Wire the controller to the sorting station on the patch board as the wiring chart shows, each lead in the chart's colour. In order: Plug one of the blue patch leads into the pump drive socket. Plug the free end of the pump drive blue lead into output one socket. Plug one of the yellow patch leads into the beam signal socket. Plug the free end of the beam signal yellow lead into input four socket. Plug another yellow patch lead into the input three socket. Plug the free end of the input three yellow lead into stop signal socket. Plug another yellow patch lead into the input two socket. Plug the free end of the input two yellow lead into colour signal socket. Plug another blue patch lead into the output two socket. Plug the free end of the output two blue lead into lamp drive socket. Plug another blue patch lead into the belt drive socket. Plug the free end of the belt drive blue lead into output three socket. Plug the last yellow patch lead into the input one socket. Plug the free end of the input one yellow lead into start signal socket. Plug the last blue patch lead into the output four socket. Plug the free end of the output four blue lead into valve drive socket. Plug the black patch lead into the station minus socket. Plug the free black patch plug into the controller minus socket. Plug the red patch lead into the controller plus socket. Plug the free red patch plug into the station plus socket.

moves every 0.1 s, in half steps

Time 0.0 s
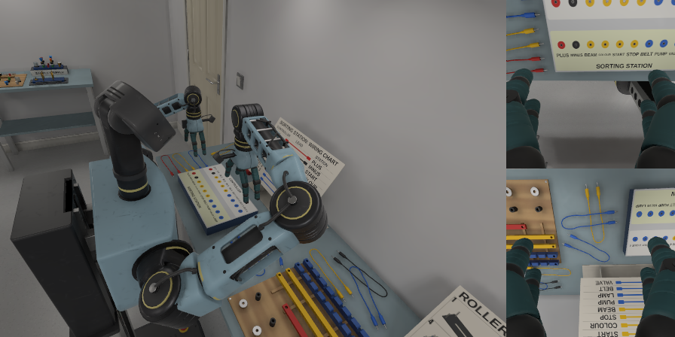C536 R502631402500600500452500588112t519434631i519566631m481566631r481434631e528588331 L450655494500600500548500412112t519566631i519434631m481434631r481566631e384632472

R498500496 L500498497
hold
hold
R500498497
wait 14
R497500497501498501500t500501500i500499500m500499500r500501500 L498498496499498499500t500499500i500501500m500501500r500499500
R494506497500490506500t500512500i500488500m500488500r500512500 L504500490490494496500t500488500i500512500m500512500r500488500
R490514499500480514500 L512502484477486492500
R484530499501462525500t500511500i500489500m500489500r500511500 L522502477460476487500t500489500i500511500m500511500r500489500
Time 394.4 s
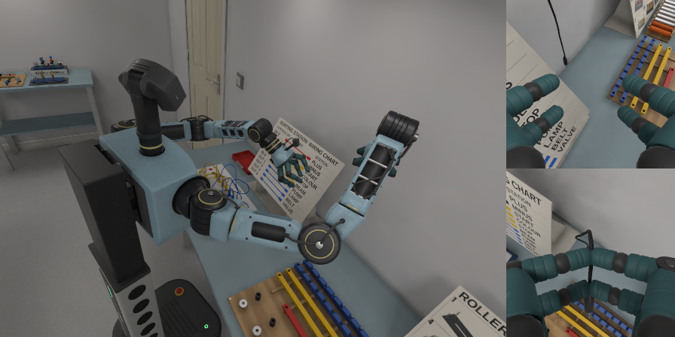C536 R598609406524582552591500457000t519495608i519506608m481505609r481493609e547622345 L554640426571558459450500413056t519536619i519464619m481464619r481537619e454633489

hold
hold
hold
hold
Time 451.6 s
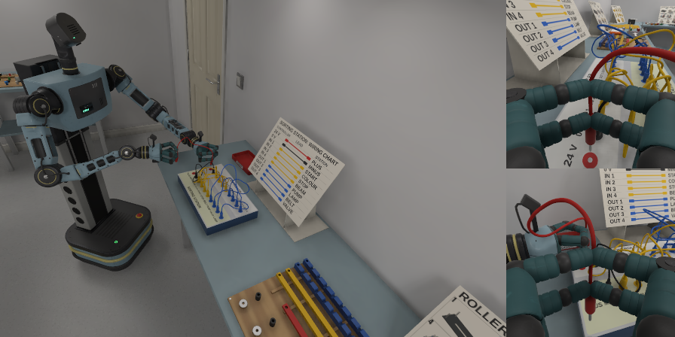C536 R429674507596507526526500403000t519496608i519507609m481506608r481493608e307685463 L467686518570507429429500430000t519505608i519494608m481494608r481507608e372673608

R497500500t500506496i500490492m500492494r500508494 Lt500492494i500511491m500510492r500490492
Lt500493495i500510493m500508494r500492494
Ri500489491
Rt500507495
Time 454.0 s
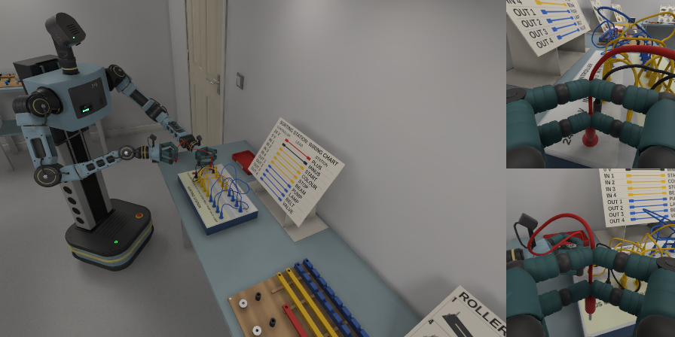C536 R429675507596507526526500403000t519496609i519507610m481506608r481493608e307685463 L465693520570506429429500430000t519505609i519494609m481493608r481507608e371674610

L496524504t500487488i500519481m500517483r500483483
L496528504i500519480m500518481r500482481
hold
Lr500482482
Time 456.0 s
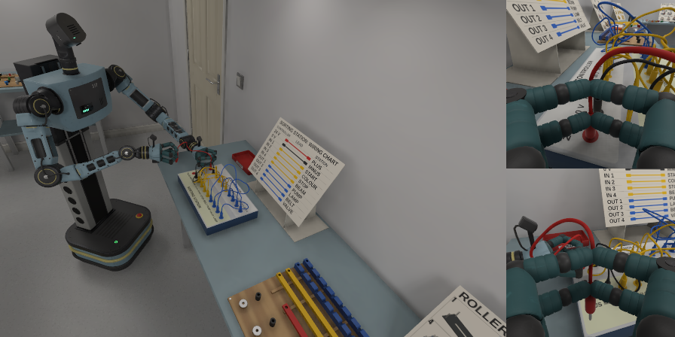C536 R429675507596507526526500403000t519496609i519507610m481506608r481493608e307686463 L465694520570507429429500430000t519505609i519494609m481493609r481507608e370674610

Lt500509500i500492500m500493500r500507500
Lt500510501i500490501m500491501r500508501
Lm500491502r500509502
Li500495501m500495501r500504501
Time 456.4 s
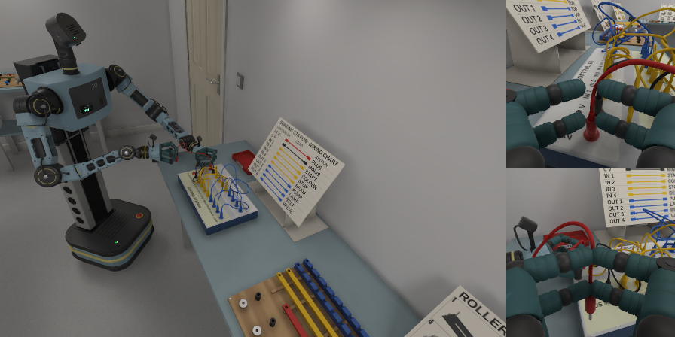C536 R429675507596507526526500403000t519496609i519507610m481506608r481493608e307685463 L465694521570507429429500430009t519513609i519488609m481488608r481512608e370674610

Lt500501500m500499500
L496498502t500506500i500494500m500494500r500505500
L492498506t500514504i500486504m500486504r500514504
L488496510t500524516i500473519m500473519r500527519
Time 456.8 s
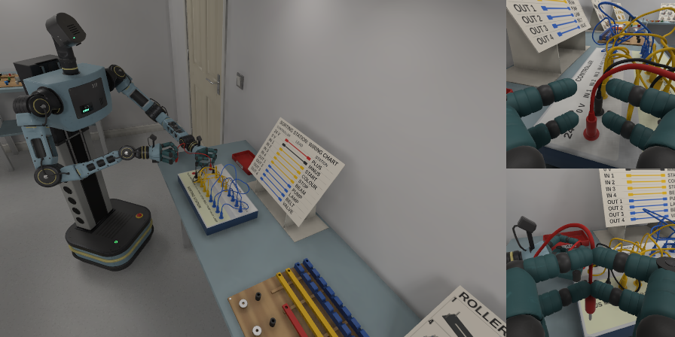C536 R429675507596507526526500403000t519496609i519507610m481506608r481493608e307685463 L465694521570507429429500430030t519524612i519478611m481478611r481522611e370674610

L482494516t500528521i500469521m500469521r500531521
R496496499 L477494519
R484488493 L475490523m500487507
R468478484 L474488525t500505502
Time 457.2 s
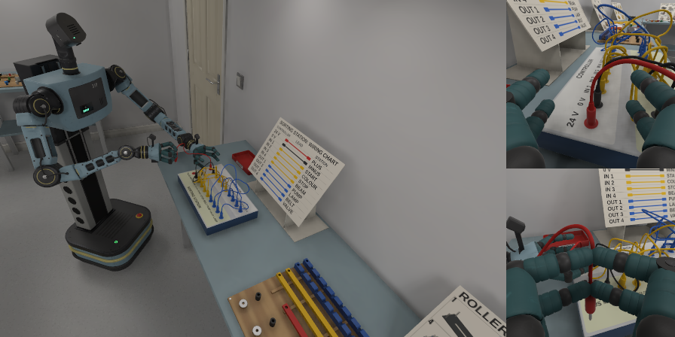C536 R428673506596507526526500403000t519496609i519507610m481506608r481493608e306685463 L461693525570507429429500430082t519548631i519450631m481451630r481549630e366677614

R447460469e462482456 L470486529
R427446455t500507494i500488490m500491492r500510492e444472439 L466484531
R409434442t500509493i500486488m500489490r500512490e428458424 L460480537
R409438445t500510491i500484485m500487488r500513488e427452429 L457476539
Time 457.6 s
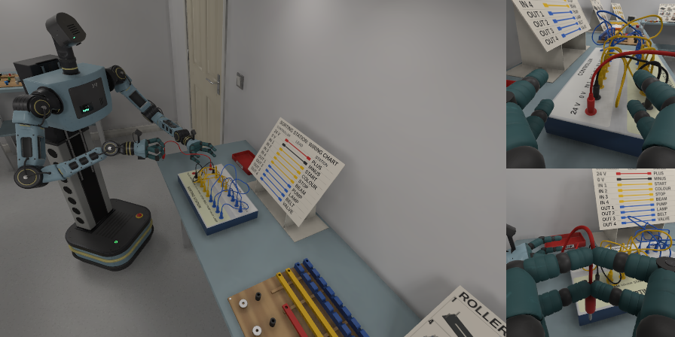C536 R415664498596507525526500403000t519496609i519507610m481506608r481493608e297681453 L455690530570507429429500430085t519551631i519450631m481450631r481550631e360681620

R464480477t500511490i500482483m500485486r500515486e469480471 L450470547
R533532515t500512489i500481481m500484484r500517484e526516525 L446462554
R583572543t500513488i500480479m500482482r500518482e566542565 L441452563
R599586555t500512489i500481481m500484484r500517484e577544578 L438446565
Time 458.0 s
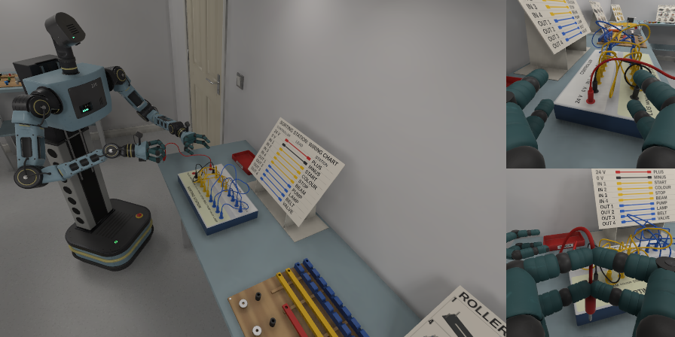C536 R420670500596507526526500403000t519496609i519507609m481506608r481493608e297681453 L446683540570508429429500430085t519551631i519450631m481450631r481550631e351684628

R601584556t500513488i500480479m500482482r500518482e580534581 L451452550
R596574552e582522580 L467462529
R588558544e577510567 L481468515
R579544536e571500556 L485466513
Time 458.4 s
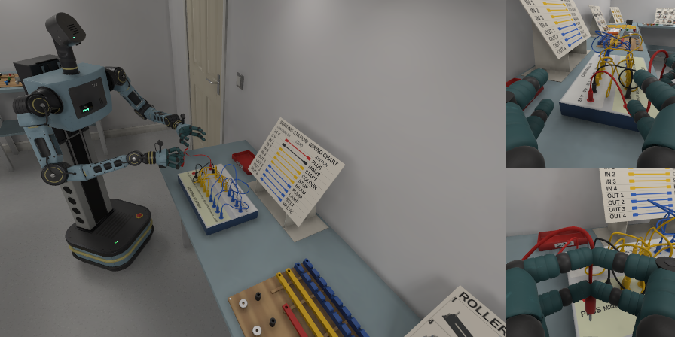C536 R437682508596507526526500403000t519496609i519507609m481506608r481493608e311686467 L440677546570507429429500430085t519551631i519450631m481450631r481550631e344684635

R567528528e564492543 L483464515
R559516522e556488537 L482462516
R549508516e548486528 L483470512
R539504512e540486521 L486476509
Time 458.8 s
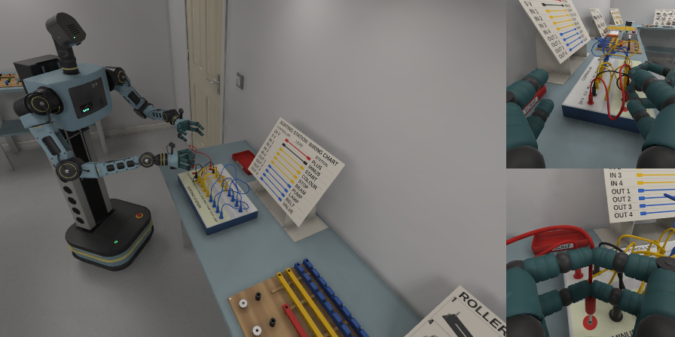C536 R448685512596507526526500403000t519496609i519507609m481506608r481493608e321684474 L437671549570507429429500430085t519551631i519450631m481450631r481550631e343684637

R524502506e526490513
Re513494507 L496494502
Rt500512489i500481482m500483484r500517484
Rt500510491i500485486m500487488r500513488
Rt500507494i500488490m500491492r500510492
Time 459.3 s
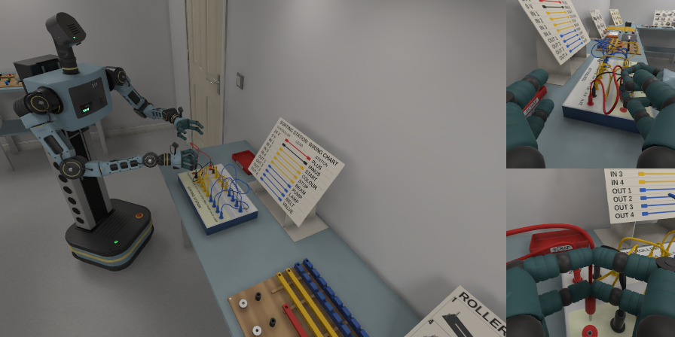C536 R450686513596507526526500403000t519496609i519507609m481506608r481493608e324683476 L437670549570507429429500430085t519551631i519450631m481450631r481550631e342683638

R496500499t500507495i500489492m500492494r500508494
R489510498m500492493r500508493
R481518496
R486520498i500489491
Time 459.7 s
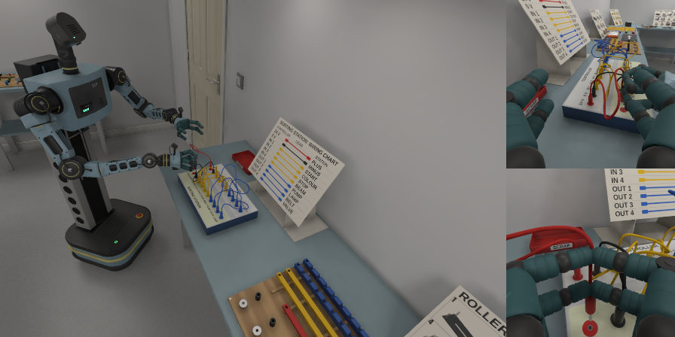C536 R449687513596507526526500403000t519495609i519507610m481506608r481493608e322684476 L437670549570507429429500430085t519551631i519450631m481450631r481550631e342683638

R494516500
R501514501
R504512501
R500510500
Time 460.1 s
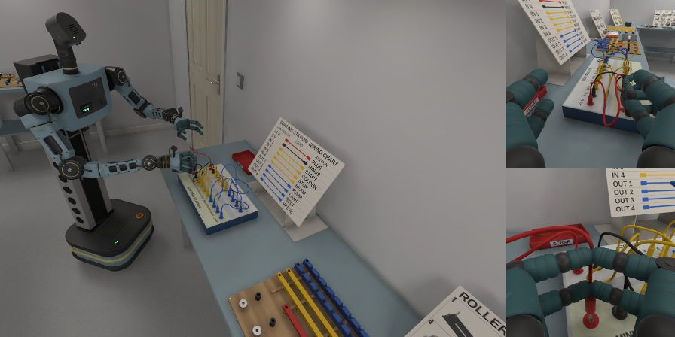C536 R449690513596507526526500403000t519495609i519507610m481506608r481493608e322684477 L437670549570507429429500430085t519551631i519450631m481450631r481550631e342683638

R494508497
R484506496
R480504495
R480510495t500509493i500487489m500489491r500511491
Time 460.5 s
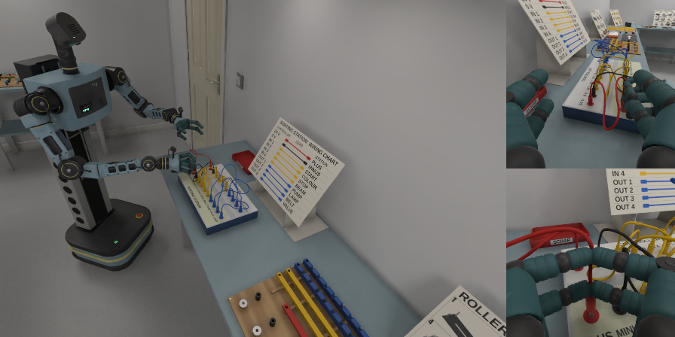C536 R447691512596507526526500403000t519495609i519507610m481506608r481493608e321685477 L437670549570507429429500430085t519551631i519450631m481450631r481550631e342683638

R486514495t500510491i500485487m500487489r500513489
R491520497t500511490i500484485m500486487r500514487
R494522497t500512489i500482483m500484485r500516485
R496526499t500513487i500481480m500482482r500518482
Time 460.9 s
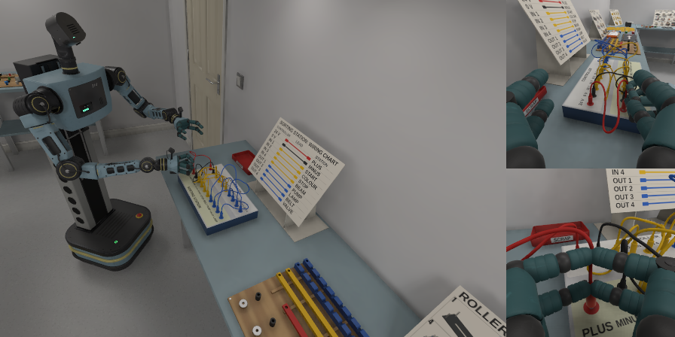C536 R446693512596506526526500403000t519496609i519507609m481506609r481493608e319686477 L437670549570507429429500430085t519551631i519450631m481450631r481550631e342683638

R496530499t500514487i500480480m500482481
R497526497
hold
Ri500480480
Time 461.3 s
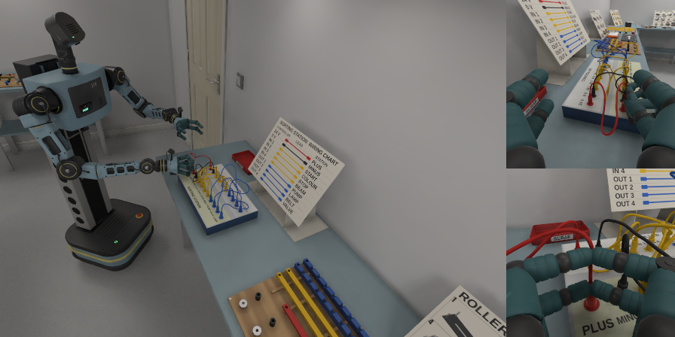C536 R446694512596506526526500403000t519496609i519507609m481507609r481493608e319686478 L436670549570507429429500430085t519551631i519450631m481450631r481550631e342683638

hold
hold
R497514497
R497508497
R497500497
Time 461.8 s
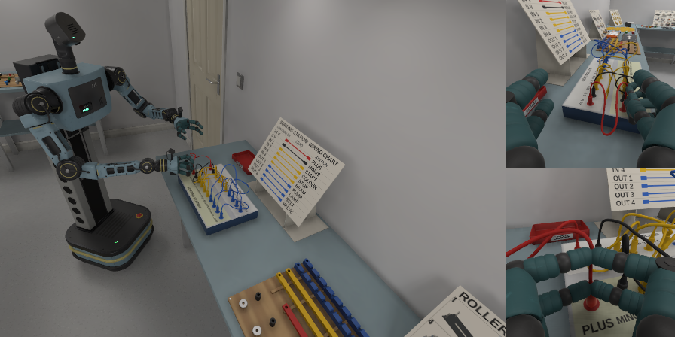C536 R446694512596507526526500403000t519496609i519507609m481507609r481493608e319686478 L437670549570507429429500430085t519551631i519450631m481450631r481550631e342683638

R497496497
hold
Rt500513487
Rt500508491i500486486m500487487r500513487
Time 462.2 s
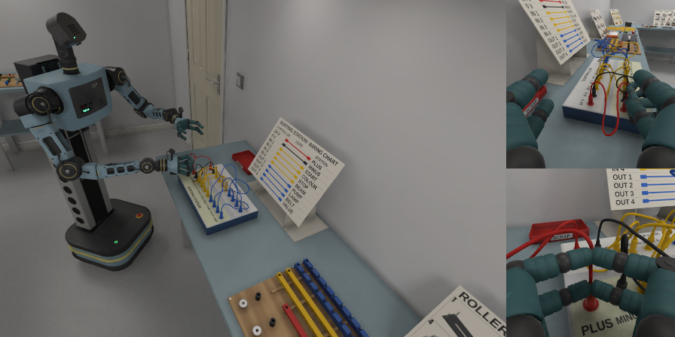C536 R446694512596507526526500403000t519496609i519506609m481506609r481493608e319686477 L437670549570507429429500430085t519551631i519450631m481450631r481550631e342683638

Rt500498497i500498495m500498496r500502496
R496498499t500491500i500507499m500507500r500493500
Rt500490501i500509501m500509501r500492501
Rm500509502r500491502
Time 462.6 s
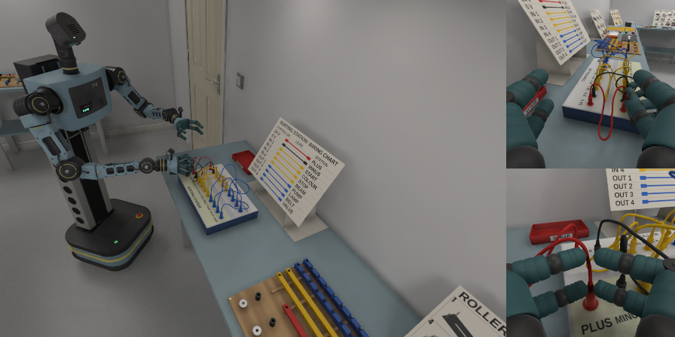C536 R446694512596507526526500403009t519487609i519512608m481512609r481488608e319686477 L437670549570507429429500430085t519551631i519450631m481450631r481550631e342683638

R497500500m500505501r500495501
Rt500499500i500502500r500498500
Rt500494500i500506500m500506500r500494500
R491498497t500486504i500514504m500514504r500486504
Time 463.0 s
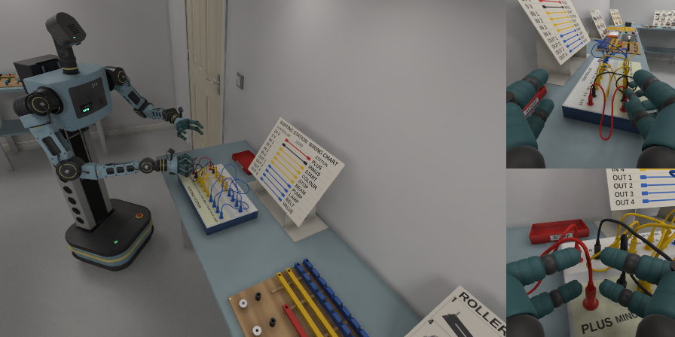C536 R446694512596507526526500403018t519482609i519517609m481517609r481483609e319686477 L437670549570507429429500430085t519551631i519450631m481450631r481550631e342683638

R484496496t500476515i500527519m500526519r500474519
R476496494t500478521i500523521m500523521r500477521
R470492494t500485516
R467492491i500510508m500512508r500490508
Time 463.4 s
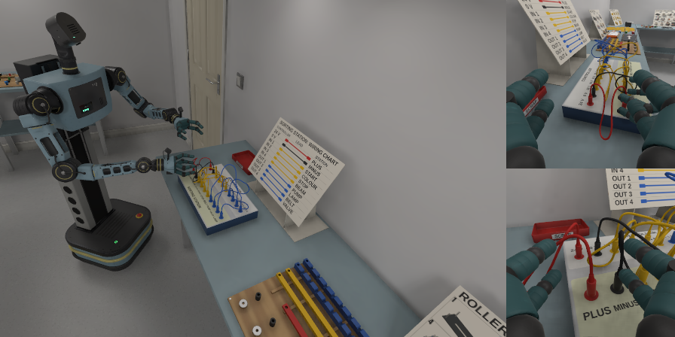C536 R441693511596508526526500403067t519458630i519541629m481541630r481458629e315687476 L437670549570507429429500430085t519551631i519450631m481450631r481550631e342683638

R466490490t500496503i500505503r500495503e471506481
R461486488t500497501e468504478
R454484487m500501500e463504476
R447480486e455504474
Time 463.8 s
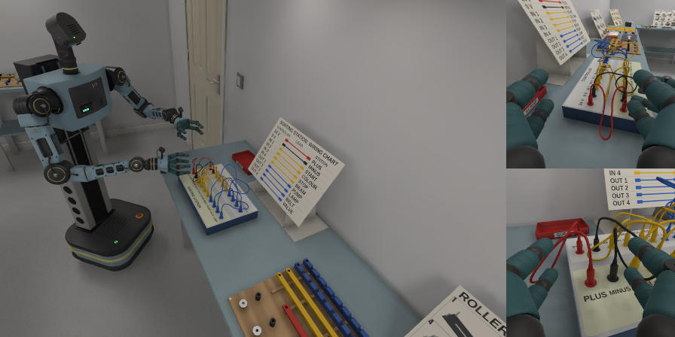C536 R435691509596508526526500403074t519455631i519545631m481546631r481454631e309688472 L437670549570507429429500430085t519551631i519450631m481450631r481550631e342683638

R442474486e451502473 Lt500494500i500507500m500506499r500493499
R436470483e445500470 L496496493500500503500t500489491i500513489m500513489r500486488
R429464482e440496465 L494494486502502507500t500488489i500513488m500513488r500486487
R416452478e431490460 L492492476503504511500t500483483i500517483m500517483r500484483
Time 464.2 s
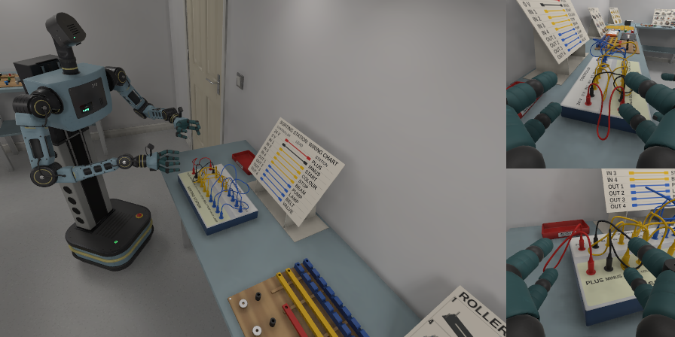C536 R423685506596508525526500403075t519455631i519546631m481546631r481454631e300688467 L436669548569509428428498430061t519539623i519462623m481462622r481537621e343684637

R414442474e431482451 L489490468506506517500t500486486i500513486m500513486r500488487
R445438468501498501500e464470439 L486488459508508524500t500499499i500503499m500503499r500497499e539494479
R492444459502494504500e512452423 L484486452512508531500t500492497i500514494m500514494r500486494e551492469
R535450442500488514500e558414389 L483484445521504536500t500498499i500503499m500503499r500497499
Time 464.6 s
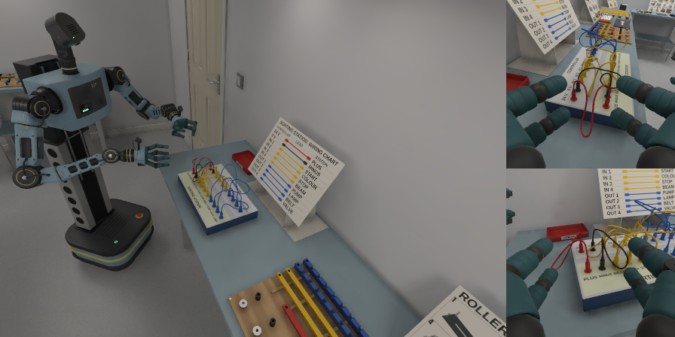C536 R415675500596509528528501404075t519455631i519546631m481546631r481454631e292683456 L434668540564523427426491433037t519528615i519474615m481474614r481525614e348683633

R559458420498486528500 L481484438528498540500t500488493i500514492m500514492r500486492
R569460398491492541500 L478480436532488536500t500487491i500518488m500518488r500482488
R572460386486504550500 L477478434533480529500t500499497i500501497m500500497r500500498
R570456388482522551500 L477480440532474519500t500507501i500491502m500490502r500510503
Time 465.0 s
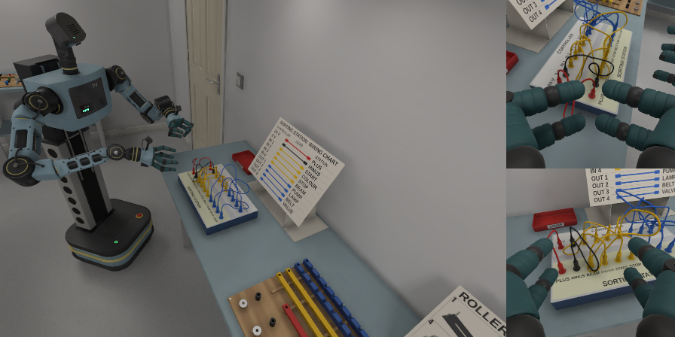C536 R428670483590533529529503404075t519455631i519546631m481546631r481454631e307661436 L431665529562549438434490426017t519519608i519486607m481485607r481514607e360682618

R568458399483536550500t500503497i500496496m500496496r500504495 L479482447527472509500m500486505r500514505
R560462416487540540500t500512486i500487484m500486484r500514484 L480486457521472504500
R552470431492540529500t500516482i500484482m500484482r500516482 L485488464514476500500
R538478448495530517500t500513484i500486484m500486484r500514484 L488490472510484498500i500498500
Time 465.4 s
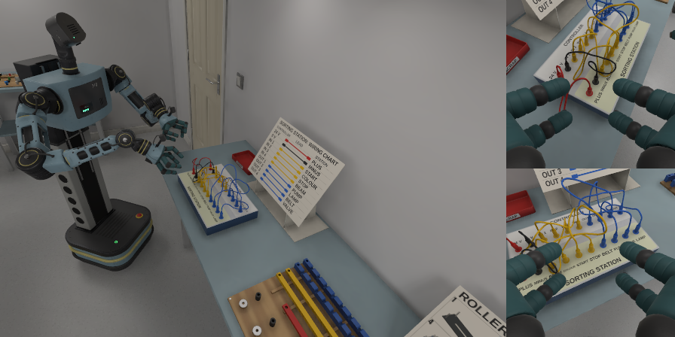C536 R439664467583555506507501400048t519468617i519532618m481532618r481468618e321652437 L428663521569557455447498415036t519527611i519474611m481474611r481526611e365678603

R529484464496522510500t500505495i500497497m500497497r500503497 L491492480506490497500
R515490481t500507497i500488495m500488495r500512495 L493496490
R505494494499506501500t500502499i500498499m500497499r500503499
Rt500509495i500486493m500486493r500514493
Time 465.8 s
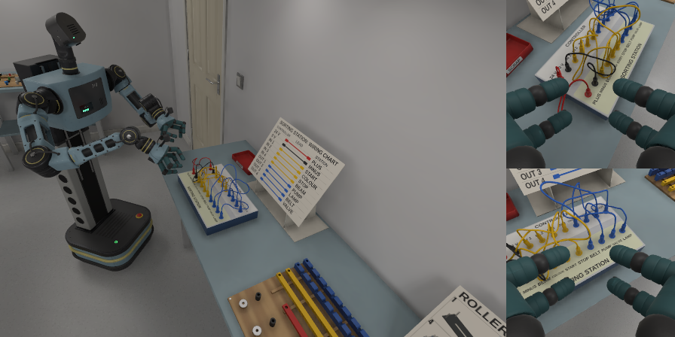C536 R442663463582558500500500400033t519475612i519524613m481524613r481476613e326651440 L427663519571557459449500414037t519527611i519474611m481474611r481526611e366677599

Rt500499498i500502497m500502497r500497498
Rt500504497i500495496m500495496r500505496
Rt500496500i500506500m500506500r500493500
hold
